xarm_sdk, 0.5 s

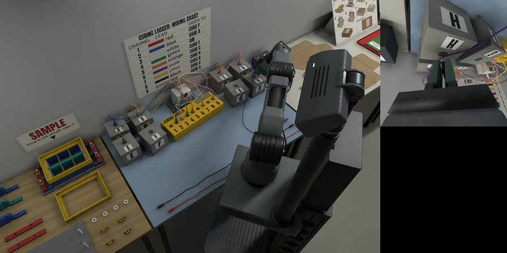R 197 -612 145, 50 -3 -87, 5 100 0, 10. Base. Camera 79 667 1242, 24 -57 -78, -94 -34 -4
arm.set_servo_cartesian([196.8, -612.4, 145.3, -179.9, 30.0, 177.3])
arm.set_gripper_position(90)
base.move(0.0, 0.0, 0.0)

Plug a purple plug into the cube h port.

arm.set_servo_cartesian([197.4, -611.9, 132.1, -180.0, 30.7, 177.2])
arm.set_gripper_position(0)
base.move(0.2, 0.0, 0.0)
